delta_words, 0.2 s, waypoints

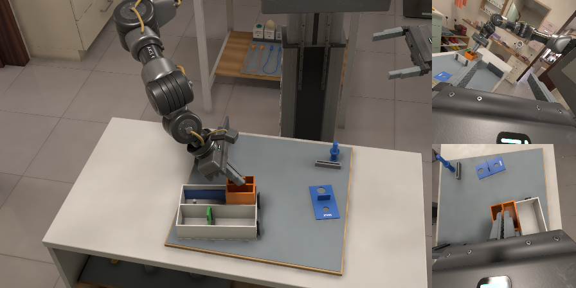R -5 943 859, 57 82 -6, -8 -2 -100, 3. L 363 764 1080, -99 7 -13, -15 -27 95, 110. Camera 1918, -4 69 72, 100 6 0

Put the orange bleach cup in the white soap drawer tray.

R right 1 down 4 near 2 tipaway 1 tipleft 1 close 3 L right 0 tipaway 0
